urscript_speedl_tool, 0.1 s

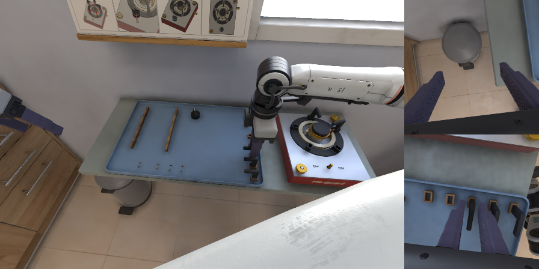R 163 469 311, 8 100 -1, -10 0 -100, 22. L -447 376 316, 3 95 31, 99 0 -10, 93. Base. Head -20 52. Camera 520, 0 79 62, 100 0 0

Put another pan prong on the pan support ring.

speedl(in_tool([0.000, 0.000, 0.000, 0.00, 0.00, 0.00]), a=5) # right
rq_move(222) # right
speedl(in_tool([0.000, 0.000, 0.000, 0.00, 0.00, 0.00]), a=5) # left
rq_move(69) # left
set_base([0.000, 0.000, 0.00])
set_head([0.00, 0.00])
